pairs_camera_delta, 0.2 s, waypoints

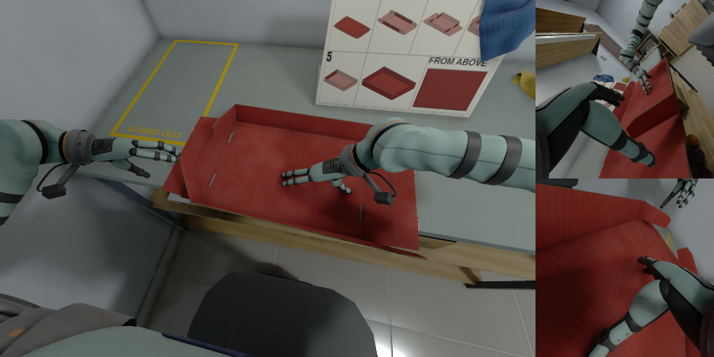R 122 24 502, 6 45 89, -99 -11 12, 81, tips 18 -32 88, 22 122 80, -5 126 89. L -233 -26 439, 54 33 78, -83 36 42, 81, tips 13 11 103, 18 -90 104, 3 -89 106. Base. Head 12 48. Camera 1237, -5 -46 -89

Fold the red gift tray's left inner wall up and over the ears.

R: position x=+1 y=+6 z=+9 rotation rx=-0.6 ry=-0.1 rz=-1.4 grip=-1 thumb thumb_x=-6 thumb_y=+1 thumb_z=+1 index index_x=+0 index_y=+1 index_z=+0 middle middle_x=+8 middle_y=-11 middle_z=+10 | L: position x=+0 y=-3 z=-3 rotation rx=-0.1 ry=+0.1 rz=+0.0 thumb thumb_x=+0 thumb_y=+0 thumb_z=+0 index index_x=+0 index_y=-1 index_z=-1 middle middle_x=+0 middle_y=+0 middle_z=+0 | head pan=-0.2 tilt=+0.0
